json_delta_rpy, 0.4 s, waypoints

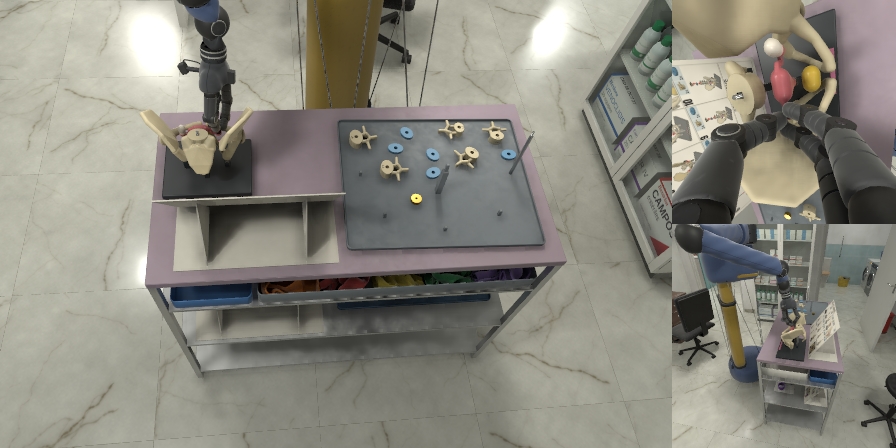R 182 -760 1059, 18 -23 -96, -59 75 -29, 0, tips 0 -7 176, 15 7 178, -15 5 178. Base. Camera 1033 -1203 2159, -34 38 -86, 66 75 6

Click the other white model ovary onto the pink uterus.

{"arm": {"position": {"x": -0.4, "y": -0.4, "z": -4.3}, "thumb": {"thumb_x": 0.0, "thumb_y": 3.5, "thumb_z": -1.7}, "index": {"index_x": 0.0, "index_y": -2.1, "index_z": -0.9}, "middle": {"middle_x": 0.0, "middle_y": -3.3, "middle_z": -1.2}}}
